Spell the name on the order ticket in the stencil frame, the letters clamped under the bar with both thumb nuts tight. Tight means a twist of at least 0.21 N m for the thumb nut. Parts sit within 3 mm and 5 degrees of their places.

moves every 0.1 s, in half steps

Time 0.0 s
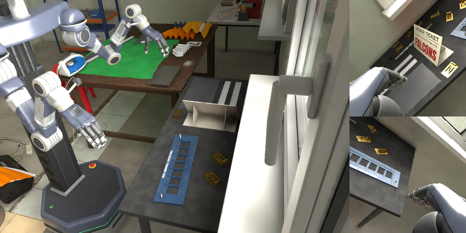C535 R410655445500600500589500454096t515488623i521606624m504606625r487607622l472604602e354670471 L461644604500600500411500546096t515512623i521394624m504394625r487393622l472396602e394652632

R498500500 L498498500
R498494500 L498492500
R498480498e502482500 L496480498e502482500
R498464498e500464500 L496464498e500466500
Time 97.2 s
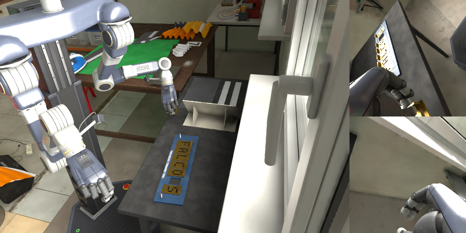C535 R434651378503600497569496428020t515529624i523565625m507565625r490540566l478539560e380662430 L478698541523597507507491599000t515461624i524446625m506447624r490460560l479460554e399649548

L535480390514450508500r500499497l500499498
L545486380510450506500
L543486376506452502500
L533488376502454500500m500505498r500499498l500499499
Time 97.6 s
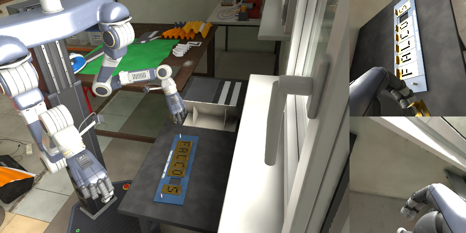C535 R435651378503600497569496428020t515529624i523565625m507565625r490540566l478539560e380662430 L487694515513596523471481594000t515461624i523446625m506447624r490459558l478460552e402653542

L521492374500458498500
L513500372500460496500
L507506370498460494500r500498499l500499499
L505506372498462492500
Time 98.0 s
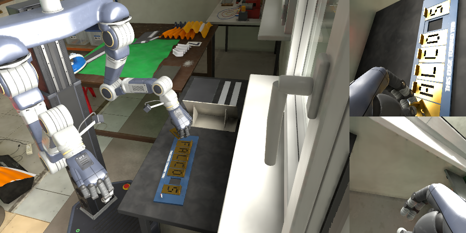C535 R434651378503600497569496428020t515529624i523565625m507565625r490540566l478539560e380662430 L490694487507596526443482580000t515461624i523446625m506447625r490458556l478458551e413658539

L503508374498460490500
L503508374498458488500
L499506376496456486500
L495508382496450482500
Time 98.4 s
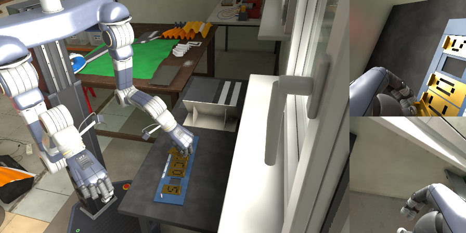C535 R434651378503600497569496428020t515529624i523565625m507565625r490540566l478539560e380662430 L491696458507596528419489558000t515461624i523446625m506447625r490457556l478458551e431663527

L489508392496448480500
L485504410494452478500
L488506434494462478500
L492520464496478486500
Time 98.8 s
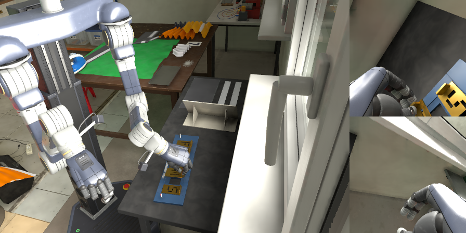C535 R434651377503600497569496428020t515529624i523565625m507565625r490540566l478539560e380662430 L489698438513595528404505527000t515461624i523446625m506447625r490457556l478458551e444661508

L496528488498490494500
L498516498
hold
hold
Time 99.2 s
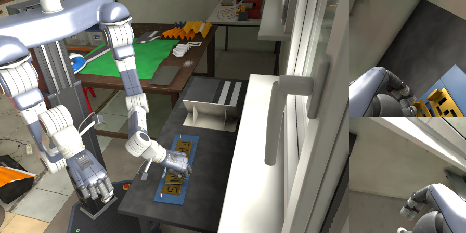C535 R434651378503600497569496428020t515529624i523565625m507565625r490540566l478539560e380662430 L488702436515595528403508523000t515461624i523446625m506447625r490457556l478458551e444661506

hold
hold
L500500504500498500500
hold
hold
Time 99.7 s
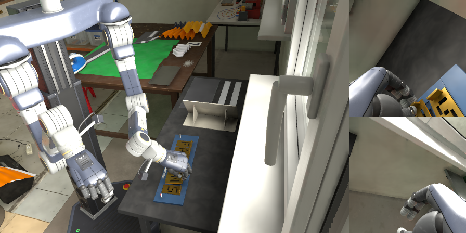C535 R434651378503600497569496428020t515529624i523565625m507565625r490540566l478539560e380662430 L489702436514595528403508522000t515461624i523446625m506447625r490457556l478458551e444661506

L500500504498504506500
L500502506498506510500
L500504506
L498506502498500502500
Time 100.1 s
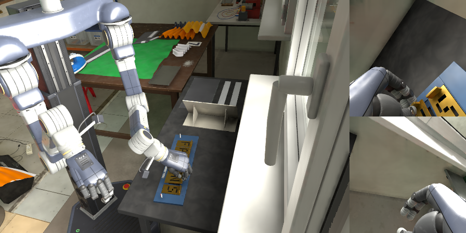C535 R434651378503600497569496428020t515529624i523565625m507565625r490540566l478539560e380662430 L489703437511596527403504524000t515461624i523446625m506447625r490457556l478458551e444661508

L498508502
L500506502
L500502502
L498502500500500502500
